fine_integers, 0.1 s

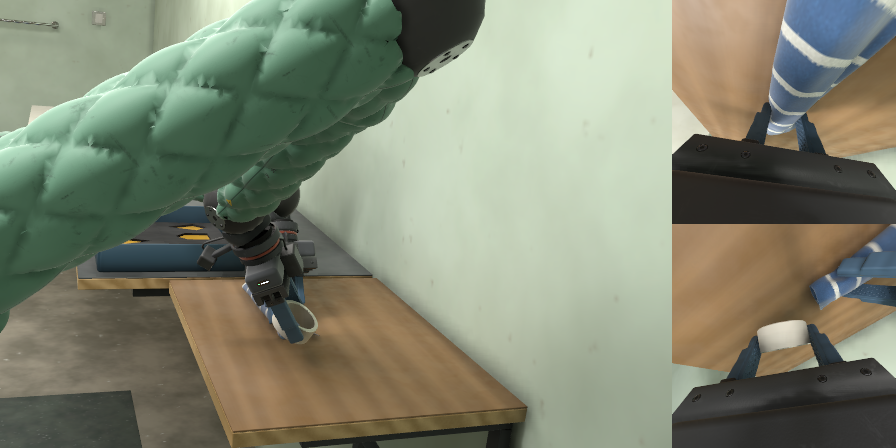R 639 119 63, 51 2 -86, 37 90 24, 63. L 674 236 20, 0 -50 -87, 100 0 0, 34. Camera 215 -846 476, 43 87 -24, 90 -41 11
63856,11909,6296,5825,25579,1900,6290,67377,23635,2041,19283,19266,-5168,3429

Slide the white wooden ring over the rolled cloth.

64431,11798,6280,7379,26295,2380,5811,67378,23622,2042,19286,19265,-5173,3427
